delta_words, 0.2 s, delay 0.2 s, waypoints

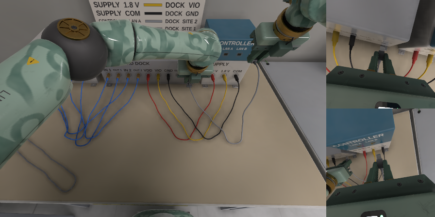R 285 281 403, 0 92 40, 100 0 0, 15. L 102 406 439, -1 91 41, 100 1 0, 15. Base. Head 0 54. Camera 470, 0 80 59, 100 0 0

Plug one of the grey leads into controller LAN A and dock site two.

R right 0 tipaway 0 close 14 L left 1 away 2 ccw 1 close 15 B500500500 E500499
